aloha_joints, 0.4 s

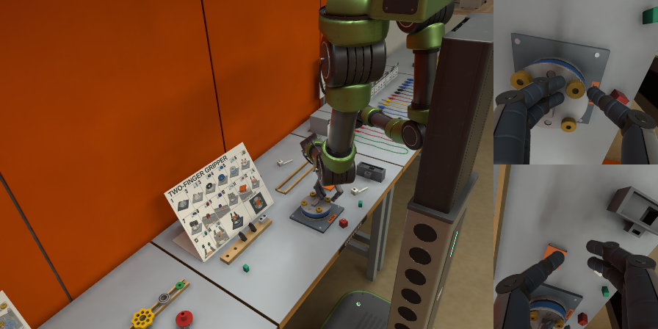R joints 32 -18 102 38 -68 108, 363 -321 921, 0 0 -100, -86 -51 0, 27, tips 0 -23 146, 12 21 146, -12 22 146. L joints -47 9 67 30 -103 51, 303 -90 883, 0 1 -100, -100 -8 -1, 27, tips 0 23 145, 12 -21 146, -12 -21 147. Torso joints 844. Base. Camera -292 983 1883, 57 -60 -56, -76 -64 -10
[-0.812, 0.165, 1.174, 0.527, -1.792, 0.887, 0.21, 0.000, 0.023, 0.145, 0.012, -0.021, 0.146, -0.012, -0.021, 0.147, 0.551, -0.310, 1.778, 0.664, -1.180, 1.891, 0.22, 0.000, -0.023, 0.146, 0.012, 0.021, 0.146, -0.012, 0.022, 0.146, 0.844, 0.000, 0.000, 0.000]

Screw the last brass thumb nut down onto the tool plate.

[-0.781, -0.036, 1.402, 0.702, -1.173, 1.727, 0.21, 0.000, 0.022, 0.145, 0.012, -0.020, 0.146, -0.012, -0.021, 0.147, 0.551, -0.310, 1.777, 0.664, -1.180, 1.891, 0.21, 0.000, -0.022, 0.146, 0.012, 0.021, 0.147, -0.012, 0.021, 0.146, 0.844, 0.000, 0.000, 0.000]
